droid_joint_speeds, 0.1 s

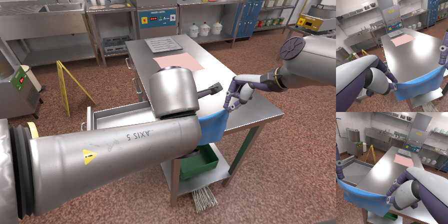R joints 11 -13 111 5 42 -9, 368 -359 1086, 6 33 -94, 100 -9 3, 0, tips 17 39 137, 23 55 138, 6 33 80, -11 28 71. L joints -65 27 108 -55 46 107, 369 -184 1086, 2 -30 -95, -100 -4 -1, 0, tips 16 -41 138, 23 -56 138, 6 -34 89, -11 -28 70. Camera 48 -28 1449, 68 -24 -69, -34 -94 0

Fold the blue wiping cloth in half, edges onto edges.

[0.02, -0.02, 0.01, 0.02, 0.00, -0.04, 1.00, 0.000, 0.000, 0.000, 0.000, 0.000, 0.000, 0.000, 0.000, 0.000, 0.000, 0.000, 0.000, -0.02, -0.01, 0.02, 0.00, 0.01, 0.02, 1.00, 0.000, 0.000, 0.000, 0.000, 0.000, 0.000, 0.000, 0.000, 0.000, 0.000, 0.000, 0.000]
